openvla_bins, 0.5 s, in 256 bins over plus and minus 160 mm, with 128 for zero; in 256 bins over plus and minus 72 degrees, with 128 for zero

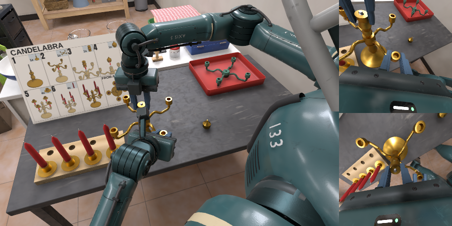R -85 -23 632, 3 71 71, 100 5 -8, 26. L -18 63 604, 27 -16 95, 95 20 -24, 23. Base. Camera 635, -3 -70 -71

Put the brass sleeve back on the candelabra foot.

128 134 134 128 128 128 0 128 128 128 128 128 128 2 128 128 128
